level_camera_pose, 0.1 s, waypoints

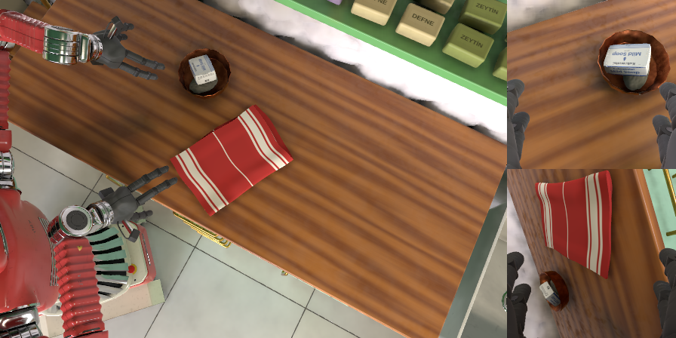R -251 1028 202, 57 70 44, -55 72 -43, 126, tips 18 -74 147, 18 74 147, -18 74 147, -18 -74 147. L -302 988 579, 51 77 39, 60 0 -80, 126, tips 19 74 147, 18 -74 147, -18 -74 147, -18 74 146. Camera 1159, 0 97 25, 100 0 0
R437757301557570544445572457126t500500500i500500500m500500500r500500500 L424747395551577539560500420126t500500500i500500500m500500500r500500500

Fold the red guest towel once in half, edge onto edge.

done
